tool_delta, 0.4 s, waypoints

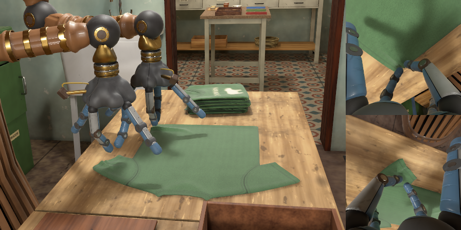R -165 438 1020, 1 100 -2, 59 1 81, 11, tips 0 -16 179, 142 0 161, 0 15 178, -141 0 162. L -68 454 1242, 2 100 0, -16 0 -99, 10, tips 0 15 179, 142 0 161, 0 -14 178, -146 0 158. Camera 500, -1 34 94, 100 3 0

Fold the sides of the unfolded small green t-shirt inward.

R512501525500497514518t500491500i502500497m500511500r495500496 L495504508500503500518t500509500i504500496m500489500r500500500
